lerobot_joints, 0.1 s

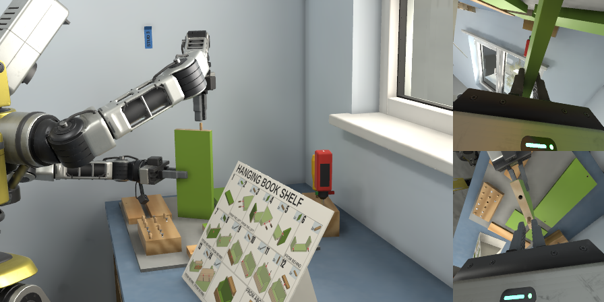R joints 121 39 -107 65 -69 103 -64, 521 -292 313, 0 0 -100, 100 -1 0, 14. L joints 59 -3 -73 52 -25 31 78, 517 -237 142, 12 -99 1, 99 12 0, 18. Torso joints 355. Base. Camera -1061 -1140 613, 88 43 -22, 43 -90 -3
{"right_j1.pos": 121.4, "right_j2.pos": 38.8, "right_j3.pos": -107.3, "right_j4.pos": 65.5, "right_j5.pos": -69.4, "right_j6.pos": 102.9, "right_j7.pos": -64.1, "right_grip.pos": 13, "left_j1.pos": 58.9, "left_j2.pos": -3.2, "left_j3.pos": -73.3, "left_j4.pos": 52.3, "left_j5.pos": -24.8, "left_j6.pos": 31.4, "left_j7.pos": 78.1, "left_grip.pos": 16, "t1.pos": 355.0, "forward.pos": 0.0, "left.pos": 0.0, "turn_left.pos": 0.0}

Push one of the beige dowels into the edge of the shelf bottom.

{"right_j1.pos": 121.3, "right_j2.pos": 38.7, "right_j3.pos": -107.3, "right_j4.pos": 65.3, "right_j5.pos": -69.4, "right_j6.pos": 102.9, "right_j7.pos": -64.2, "right_grip.pos": 1, "left_j1.pos": 59.2, "left_j2.pos": -3.0, "left_j3.pos": -73.7, "left_j4.pos": 52.5, "left_j5.pos": -25.0, "left_j6.pos": 31.0, "left_j7.pos": 78.6, "left_grip.pos": 0, "t1.pos": 354.9, "forward.pos": 0.0, "left.pos": 0.0, "turn_left.pos": 0.0}
